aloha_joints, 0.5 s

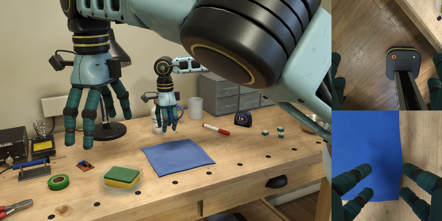R joints 91 34 -98 49 -81 86 -117, 612 -303 90, -3 5 -100, 66 -75 -6, 37, tips 19 -27 131, 19 27 131, -19 26 131, -19 -27 131. L joints 136 29 -127 74 -50 92 -58, 528 209 315, 0 0 -100, 0 -100 0, 112, tips 19 66 131, 19 -66 131, -19 -66 131, -19 66 131. Torso joints 698. Camera 225 620 524, 36 -86 -35, -93 -38 -3
[2.381, 0.515, -2.224, 1.289, -0.873, 1.614, -1.015, 1.00, 0.019, 0.066, 0.131, 0.019, -0.066, 0.131, -0.019, -0.066, 0.131, -0.019, 0.066, 0.131, 1.584, 0.585, -1.703, 0.847, -1.422, 1.495, -2.039, 0.33, 0.019, -0.027, 0.131, 0.019, 0.027, 0.131, -0.019, 0.026, 0.131, -0.019, -0.027, 0.131, 0.698]

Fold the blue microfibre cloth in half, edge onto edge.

[2.381, 0.515, -2.224, 1.289, -0.873, 1.616, -1.016, 1.00, 0.019, 0.066, 0.131, 0.019, -0.066, 0.131, -0.019, -0.066, 0.131, -0.019, 0.066, 0.131, 1.556, 0.561, -1.708, 0.773, -1.428, 1.482, -2.116, 0.34, 0.019, -0.027, 0.131, 0.019, 0.027, 0.131, -0.019, 0.027, 0.132, -0.019, -0.027, 0.131, 0.698]
